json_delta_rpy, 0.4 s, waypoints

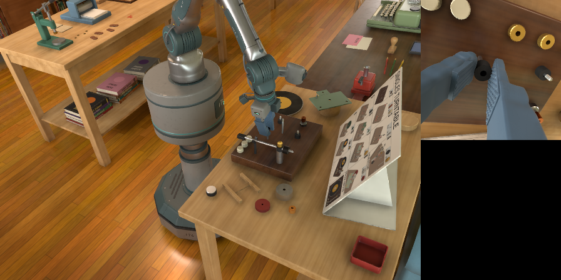R 416 -328 85, 5 17 -98, 32 93 17, 18. Base. Camera 540 -1332 876, -25 73 -63, 97 24 -10

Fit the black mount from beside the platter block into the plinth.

{"arm": {"position": {"x": 0.9, "y": 0.0, "z": -7.4}, "grip": 0.14}}
